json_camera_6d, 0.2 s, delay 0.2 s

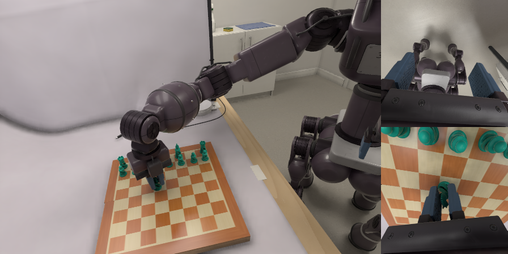R -96 144 566, 10 83 55, 86 -35 37, 15. L 468 72 485, 10 83 56, -82 -25 52, 94. Camera 476, -10 -83 -55
{"right": {"position": [-0.096, 0.144, 0.566], "rotation": [-0.500, -0.434, 0.749, 0.860, -0.350, 0.371], "gripper": 0.015}, "left": {"position": [0.468, 0.072, 0.485], "rotation": [-0.569, 0.506, -0.648, -0.816, -0.250, 0.522], "gripper": 0.094}}

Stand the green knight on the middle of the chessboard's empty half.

{"right": {"position": [-0.098, 0.112, 0.544], "rotation": [-0.500, -0.434, 0.749, 0.860, -0.350, 0.371], "gripper": 0.010}, "left": {"position": [0.468, 0.072, 0.485], "rotation": [-0.569, 0.507, -0.648, -0.816, -0.250, 0.522], "gripper": 0.094}}
